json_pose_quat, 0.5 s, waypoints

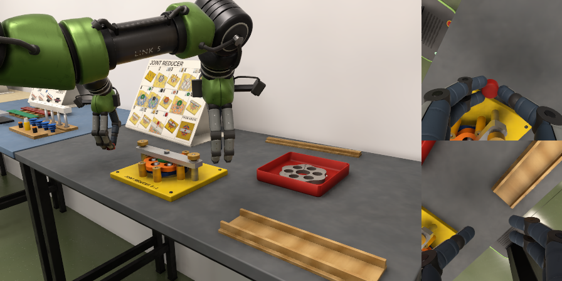R 495 -257 995, 0 1 -100, -68 -74 0, 45, tips 0 -32 146, 12 31 146, -12 30 147. L 519 163 929, 0 -1 -100, 88 48 0, 14, tips 0 16 144, 12 -15 146, -12 -16 146. Base. Camera 17 -675 1202, 71 65 -29, 67 -74 -4
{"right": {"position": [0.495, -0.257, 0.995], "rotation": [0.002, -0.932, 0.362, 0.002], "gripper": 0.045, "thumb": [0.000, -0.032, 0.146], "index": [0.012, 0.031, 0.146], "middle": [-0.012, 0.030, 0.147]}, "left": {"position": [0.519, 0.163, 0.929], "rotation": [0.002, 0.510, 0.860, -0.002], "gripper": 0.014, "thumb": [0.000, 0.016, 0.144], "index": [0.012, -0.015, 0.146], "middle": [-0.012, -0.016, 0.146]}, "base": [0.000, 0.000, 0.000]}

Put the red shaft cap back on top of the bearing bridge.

{"right": {"position": [0.496, -0.257, 0.995]}, "left": {"position": [0.555, 0.058, 0.959], "rotation": [0.002, 0.525, 0.851, -0.002], "gripper": 0.000, "thumb": [0.000, 0.003, 0.139], "index": [0.012, -0.004, 0.143], "middle": [-0.012, -0.005, 0.142]}}
